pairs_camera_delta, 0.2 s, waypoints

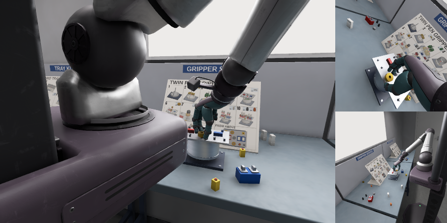R 112 68 572, -4 96 28, -28 -28 92, 32, tips 15 23 124, 24 70 125, 6 70 125, -10 41 64, -22 40 56. Base. Camera 311, 1 -97 -23

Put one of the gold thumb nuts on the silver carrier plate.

position x=+0 y=-1 z=-1 rotation rx=+4.9 ry=-5.5 rz=-0.8 grip=+1 thumb thumb_x=+0 thumb_y=+0 thumb_z=+0 index index_x=+0 index_y=+0 index_z=+0 middle middle_x=+0 middle_y=+0 middle_z=+0 ring ring_x=+0 ring_y=+0 ring_z=+1 little little_x=+1 little_y=+0 little_z=+1 | base forward=+0 left=+0 turn_left=+0.0
